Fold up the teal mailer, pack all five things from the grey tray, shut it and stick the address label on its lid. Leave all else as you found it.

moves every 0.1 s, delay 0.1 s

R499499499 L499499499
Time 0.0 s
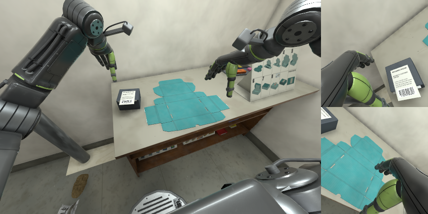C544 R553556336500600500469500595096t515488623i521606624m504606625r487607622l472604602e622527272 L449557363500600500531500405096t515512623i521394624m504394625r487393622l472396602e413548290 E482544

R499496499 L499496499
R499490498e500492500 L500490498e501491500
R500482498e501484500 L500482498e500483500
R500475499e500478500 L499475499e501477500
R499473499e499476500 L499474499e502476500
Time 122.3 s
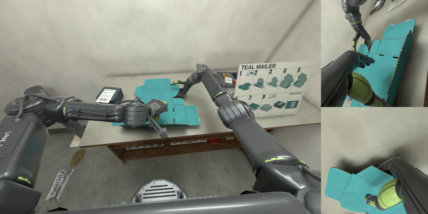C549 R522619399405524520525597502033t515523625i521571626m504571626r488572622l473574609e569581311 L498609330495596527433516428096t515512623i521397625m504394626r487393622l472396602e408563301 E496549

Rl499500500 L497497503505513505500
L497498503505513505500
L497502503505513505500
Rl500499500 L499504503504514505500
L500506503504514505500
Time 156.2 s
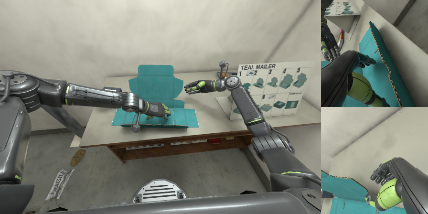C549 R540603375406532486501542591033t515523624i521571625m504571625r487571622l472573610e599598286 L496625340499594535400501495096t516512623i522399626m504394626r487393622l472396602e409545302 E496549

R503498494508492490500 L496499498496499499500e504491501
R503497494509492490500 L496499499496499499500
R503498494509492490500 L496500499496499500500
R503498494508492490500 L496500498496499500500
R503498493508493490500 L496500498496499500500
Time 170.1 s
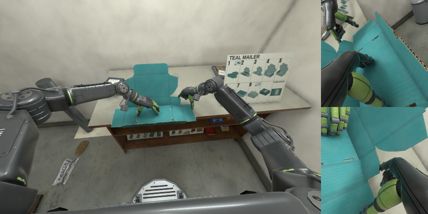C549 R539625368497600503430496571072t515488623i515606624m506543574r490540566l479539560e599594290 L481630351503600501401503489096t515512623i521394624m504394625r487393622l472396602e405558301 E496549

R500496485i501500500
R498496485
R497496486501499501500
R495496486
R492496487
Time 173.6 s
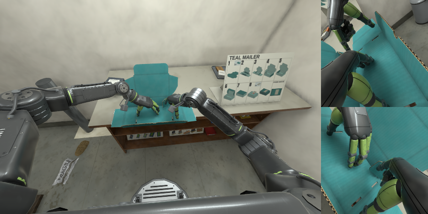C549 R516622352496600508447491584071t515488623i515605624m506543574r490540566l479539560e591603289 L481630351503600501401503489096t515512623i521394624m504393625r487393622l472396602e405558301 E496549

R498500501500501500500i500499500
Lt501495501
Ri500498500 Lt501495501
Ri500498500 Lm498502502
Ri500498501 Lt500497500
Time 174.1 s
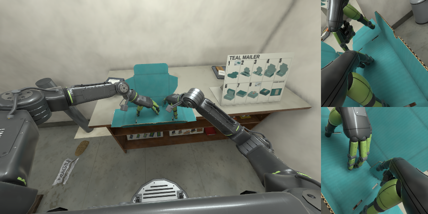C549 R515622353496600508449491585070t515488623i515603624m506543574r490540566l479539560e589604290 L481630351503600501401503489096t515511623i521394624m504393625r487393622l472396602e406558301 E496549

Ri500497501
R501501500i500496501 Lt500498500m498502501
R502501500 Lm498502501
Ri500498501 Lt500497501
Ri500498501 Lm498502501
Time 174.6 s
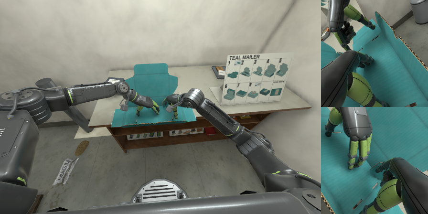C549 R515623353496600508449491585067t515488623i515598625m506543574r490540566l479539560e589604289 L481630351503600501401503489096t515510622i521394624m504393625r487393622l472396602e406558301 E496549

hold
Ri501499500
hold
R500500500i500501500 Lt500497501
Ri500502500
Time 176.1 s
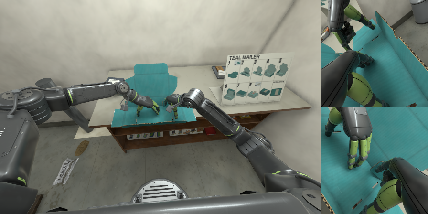C549 R515623353496600508449491585068t515488623i516598626m506543574r490540566l479539560e589604289 L481630351502600501401502489096t515510623i521394624m504394625r487393622l472396602e406558301 E496549

hold
Lt501497501
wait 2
Ri499500500
Ri499499500
R499500500500501500500
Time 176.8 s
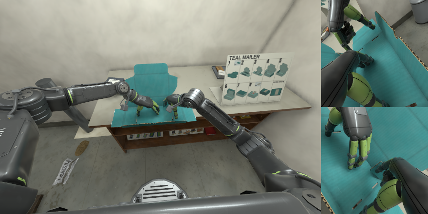C549 R515623353496600508449491585067t515488623i515597626m506543574r490540566l479539560e589604289 L481630351502600501401502489096t515510623i521394624m504393625r487393622l472396602e406558301 E496549

R497501501500502500500i500499500 Lt500498500m498503501
R496502502500503500500
R496502503500503500500
R496502503500503500500i501500501
R496501503500503500500
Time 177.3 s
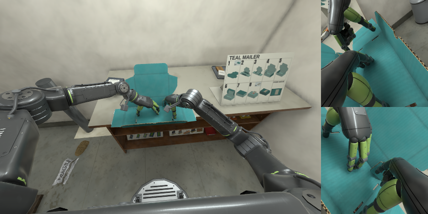C549 R513624354496600508452491587066t515488623i515595626m506543574r490540566l479539560e587605290 L481630351502600501401502489096t515510622i521394624m504393625r487393622l472396602e406558301 E496549

R496501503500503500500
R495501503500503500500
R496502503500503500500i500502499
R496502503500502500500i500503499 Lm498503502
Ri500504499
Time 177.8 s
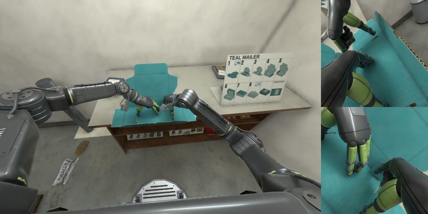C549 R511625355496600508457491590066t515488623i516594627m506543574r490540566l479539560e584606291 L481630351502600501401502489096t515510622i521394624m504393625r487393622l472396602e406558301 E496549

Ri500504499
hold
Ri500503499
hold
hold
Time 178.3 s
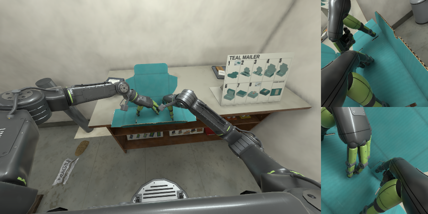C549 R511625356496600508458491590068t515488623i516598626m506543574r490540566l479539560e583606291 L481630351502600501401503489096t515510622i521394624m504393625r487393622l472396602e406558301 E496549

R501499500500501500500i500501500
hold
Ri500499500
R502499498500499500500
R506497494500496500500
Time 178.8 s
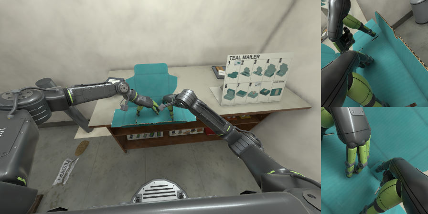C549 R511625356497600508458491590068t515488623i516599625m506543574r490540566l479539560e583606291 L481630351503600501401503489096t515510622i521394624m504393625r487393622l472396602e406558301 E496549

R512495492500493500500
R516494491500491500500i500499500 Lm498504501
R520494492500490500500
R522494494500490500500i500505500
R523495497500491500500i500508499
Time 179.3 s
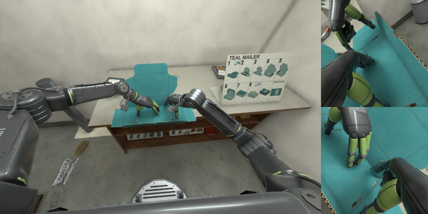C549 R517623352496600508447491584067t515488623i516597625m506543574r490540566l479539560e592603288 L481630351502600501401503489096t515510622i521394624m504394625r487393622l472396602e406558301 E496549

R524496499500492500500i500507498 L499508498
R524498502500494500500
R523500505499496500500
R519501507 Lm499503502
R514501507500501500500
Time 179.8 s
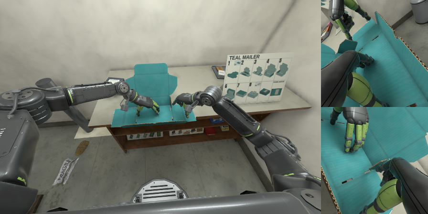C549 R530622352495600507436491577069t515488623i516601625m506543574r490540566l479539560e602598283 L481630351502600501401502489096t515510622i521394624m504394625r487393622l472396602e405558301 E496549

R508501505
R503500502500501500500
hold
hold
hold
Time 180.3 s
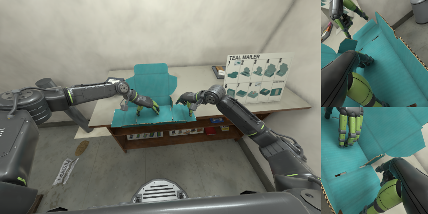C549 R534622355495600507437491577069t515488623i516601625m506543574r490540566l479539560e604597283 L481630351503600501401503488096t515510622i521394624m504394625r487393622l472396602e405558301 E496549

hold
Lm498502501
R499500499
hold
R499499499
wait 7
Lm499501502
hold
hold
Lm498501501
hold
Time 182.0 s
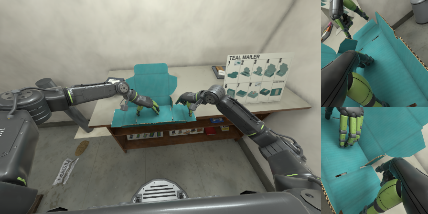C549 R534622354495600507437491577069t515488623i516601625m506543574r490540566l479539560e604597283 L481630351503600501401503488096t515510622i521394624m504394626r487393622l472396602e405558301 E496549

hold
Lt501498501
hold
hold
Lm498501500
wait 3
Lm498500501
hold
hold
Lm498500502
hold
hold
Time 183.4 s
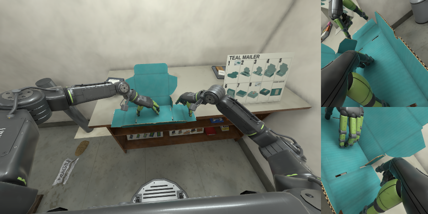C549 R534622354495600507437491577069t515488623i516601625m506543574r490540566l479539560e604597283 L481630351502600501401502489096t515510623i521394624m504394625r487393622l472396602e406558301 E496549

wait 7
Lm499500500
hold
hold
hold
hold
Lm498500501
hold
hold
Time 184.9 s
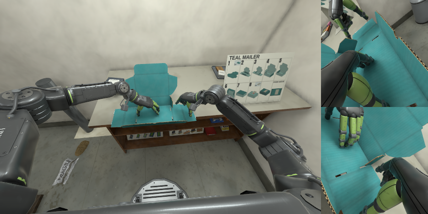C549 R534622354495600507437491577069t515488623i516601625m506543574r490540566l479539560e604597283 L481630351502600501401502489096t516510623i521394624m504394625r487393622l472396602e406558301 E496549

hold
Lm498500502
R500499499500501500500
R502498495502504501500
R504496491504506503500
R505492487506508504500
R505490485507510504500
R505491484507511504500e511502480
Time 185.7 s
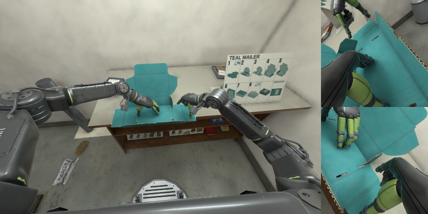C549 R535620351492599513444485582069t515488623i516601625m506543574r490540566l479539560e607598278 L481630351503600501401503489096t516509623i521394624m504394626r487393622l472396602e405558301 E496549

R504492484507511504500 Lm498500500
R503495485507512504500
R501499485507512503500
R500501485507511503500
R498501486507511503500
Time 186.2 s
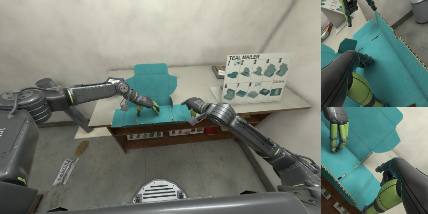C549 R537617344490595528465470589069t515488623i516601625m506543574r490540566l479539560e610602267 L481630351502600501401502489096t515510623i521394624m504394625r487393622l472396602e405558301 E496549

R492502490506509502500
R485502494506506501500
R485502497504504501500
R488501498503503501500 Lm499499501
hold
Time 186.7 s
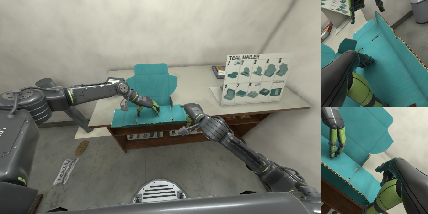C549 R532618339490591540479459589069t515488623i516601625m506543574r490540566l479539560e603612261 L481630351502600501401502489096t515510623i521394624m504394625r487393622l472396602e406558301 E496549

hold
R500499500
Lt501499500
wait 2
R499500505 Lt501498500
R498500510 Lt501499500m499500501
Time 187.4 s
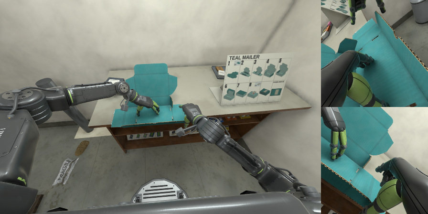C549 R531618339491591541480458588069t515488623i516601625m506543574r490540566l479539560e601613260 L481630351502600501401502488096t515509623i521394624m504393625r487393622l472396602e406558301 E496549

R497499514
R497498516 Lm499501502
R497497517
R497497518
R495496517501501500500
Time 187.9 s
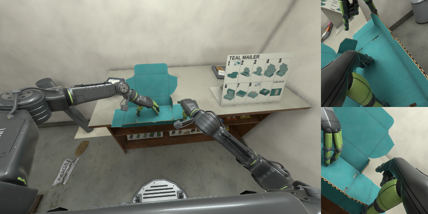C549 R529617347491591541480458588070t515487623i516601625m506543574r490540566l479539560e598614266 L481630351503600501401503488096t516509622i521394624m504393626r487393622l472396602e405558301 E496549

R492494515502503500500e488501515
R490493514502504500500 Lm499500501
R488494513503504501500
R487495509503505501500t502502501
R486495507504506500500 Lm498500500
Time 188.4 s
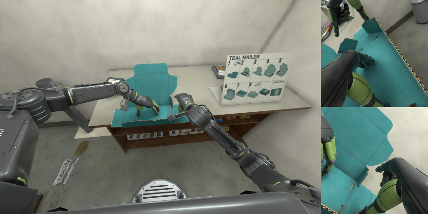C549 R524615355493589545485454588070t514487623i516601625m506543574r490540566l479539560e591615273 L481630351503600501401503488096t516510622i521394624m504394626r487393622l472396602e405558301 E496549

R484496505504506500500
R482498502503505501500
R482499499502505501500
R482501495501506500500
R484503491500506500500
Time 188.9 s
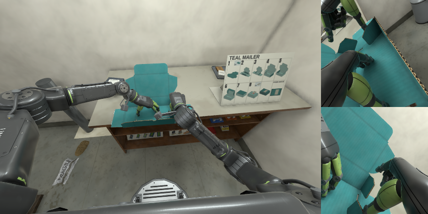C549 R515613357497587550495450586069t515488623i516601625m506543574r490540566l479539560e578619276 L481630351502600501401502488096t516510622i521394624m504393625r487393622l472396602e406558301 E496549

R485505489500505500500
R488505488500504500500
R490505487500503500500 Lm498501501
R493504488
R495502491500501500500t502499500
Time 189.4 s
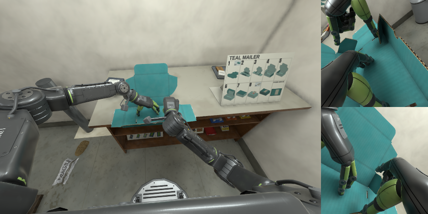C549 R509616350501587550501450587068t515489624i516601625m506543574r490540566l479539560e569623274 L482630351502600501401502488096t516509622i521394624m504393625r487393622l472396602e406558301 E496549

Rt501498499 Lm499501501
hold
hold
Lm499502501
hold
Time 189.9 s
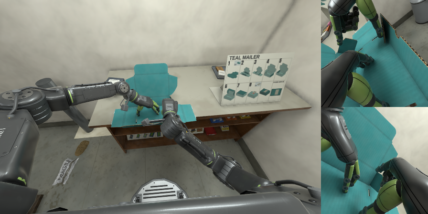C549 R508616349501587550502450587069t517488623i516601625m506543574r490540566l479539560e567624273 L482630351502600501401502488096t516509622i521394624m504393625r487393622l472396602e406558301 E496549

Rt499498499
hold
Lt500498500
R501500499
Rt499500500 Lm499502502
Rt500501500
R501499500t500502500
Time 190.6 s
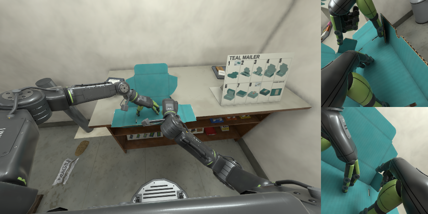C549 R508616349501587550502450587069t516488622i516601625m506543574r490540566l479539560e567624272 L482630351502600501401502488096t516509622i521394624m504393625r487393622l472396602e406558301 E496549

Rt500502500
Rt500502500 Lm498503501
R501500500t500502500
hold
hold
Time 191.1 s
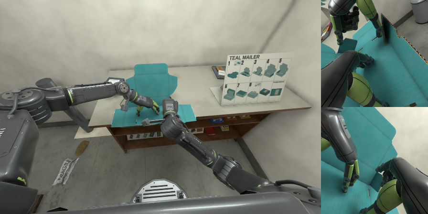C549 R508616349501587550502450587065t516492623i516601625m506543574r490540566l479539560e567624273 L482630351502600501401502488096t515509622i521394624m504393625r487393622l472396602e406558301 E496549

R503498504500499500500
R506495509500498500500 Lm499504502
R511494513500496500500e516492509
R515494515500493500500
R521495514500492500500t500497501 Lm499504501
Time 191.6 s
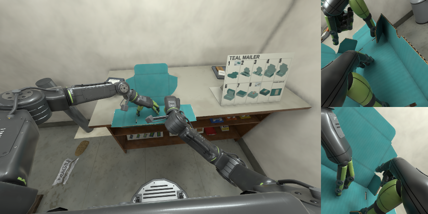C549 R511615353499587550498450587065t516492623i516601625m506543574r490540566l479539560e571622275 L482630351502600501401503488096t515509622i521394624m504393625r487393622l472396602e406558301 E496549

R524496510499492500500t500496500
R524499504498490500500t500497500
R523501499498489500500
R517502496499490500500
R511501496499493500500
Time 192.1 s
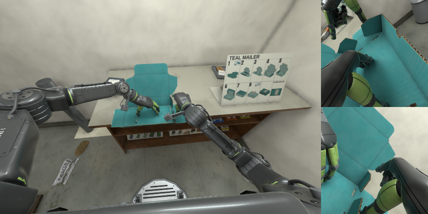C549 R523614356491588547482452586069t515488623i516601625m506543574r490540566l479539560e588616274 L481630351502600501401502488096t516510622i521394624m504393625r487393622l472396602e406558301 E496549

R505500497499496500500
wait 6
Lm499503502
hold
hold
hold
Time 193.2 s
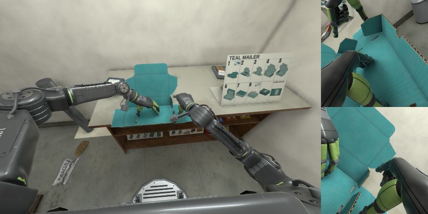C549 R524615355489588546477453585069t515488623i516601625m506543574r490540566l479539560e594613272 L482630351503600501401503488096t516509622i521394624m504394625r487393622l472396602e406558301 E496549

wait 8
R503499499500496500500t500513501i500493500
R507499499500492500500t500516500i500489500
R512499498500488500500t499515497
R514499497500485500500t499511491i499490489
R515498497500484501500t500512484i500488482
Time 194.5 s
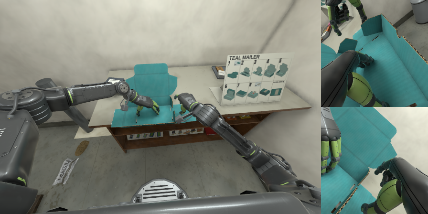C549 R527615354484588544468453582048t515504623i516591625m506543574r490540566l479539560e601609271 L482630351503600501401503488096t516509622i521394624m504394626r487393622l472396602e406558301 E496549

R515497498500484501500t501510486i501490484
R515497498500484500500t500504497i500498500 Lm498503501
R514497498500484500500t501510497i501492499m500500498r500501498l500500498
R513499497499484500500t500501499i500499499m500501500r500501500l500500499
R513501496499484501500t500508497i501491494m500500499r500500499l500500499 Lm499503501
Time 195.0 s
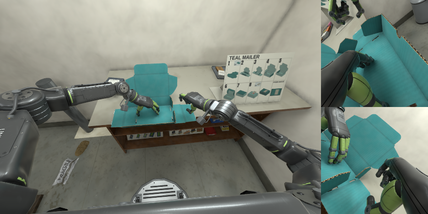C549 R534614353472588538445453569027t516518610i516577612m506543573r490540566l479539559e618591269 L481630351502600501401503488096t515509622i521394624m504394625r487393622l472396602e405558301 E496549

R513504496499485501500t500497499i500502498m500500501r500500501l500500501
R512508496500486500500t500498499
R511510495500485500500e501501497
R510511494500484500500
R509511493500484500500
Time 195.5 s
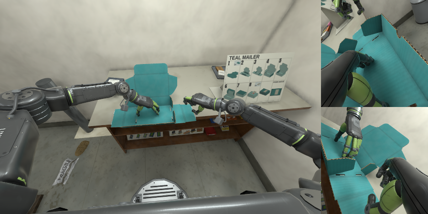C549 R541617351463589528428454552025t516519607i516575608m506543574r490540566l478539560e623579268 L481630351502600501401502488096t515509622i521394624m504394625r487393622l472396602e405558301 E496549

R510511493500484500500
R510511493500484501500
R511511494500484500500
R511511494500484500500 Lm499502501
R510510495500484500500
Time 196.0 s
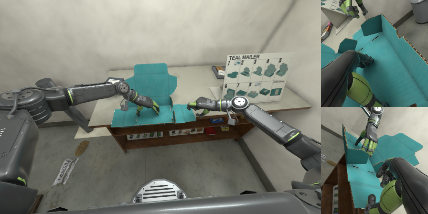C549 R546623346456588516416453528026t516519607i516575608m506543574r490540566l478539560e620586268 L481630351502600501401502488096t515509622i521394624m504394625r487393622l472396602e405558301 E496549

R508508496500487500500
R505506497499491499500
R502503498
R501501499500499500500 Lm499502502
hold
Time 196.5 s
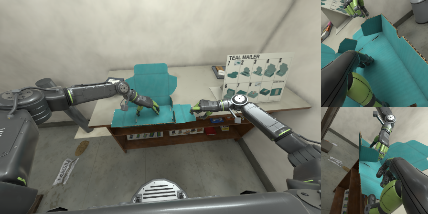C549 R550627344453588506412453511026t516519607i516575608m506543574r490540566l478539560e617589272 L481630351502600501401502488096t516509622i521394624m504394625r487393622l472396602e405558301 E496549

hold
R499499500
hold
hold
hold
Lm499501501
hold
hold
hold
hold
Lm498501501
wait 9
Lm499500501
hold
hold
hold
hold
hold
hold
Lm499500500
hold
hold
hold
